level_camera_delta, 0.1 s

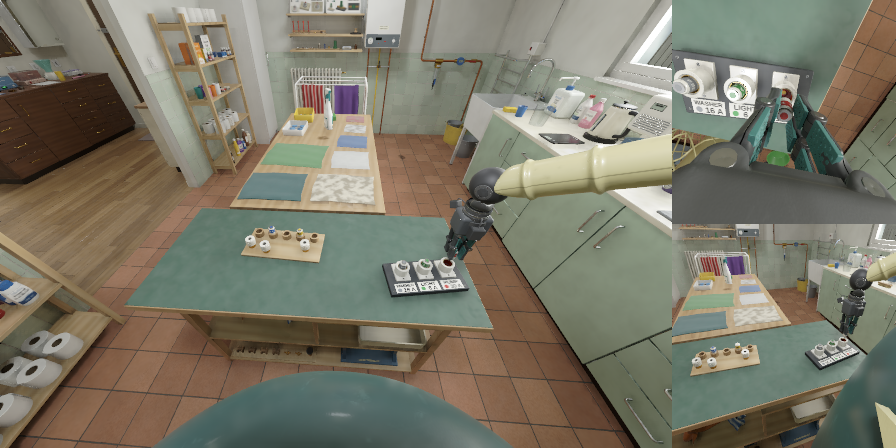R 364 523 450, 0 100 0, 100 0 -6, 18. Camera 645, 0 68 73, 100 0 0

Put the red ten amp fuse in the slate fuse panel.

R501513501500500500493
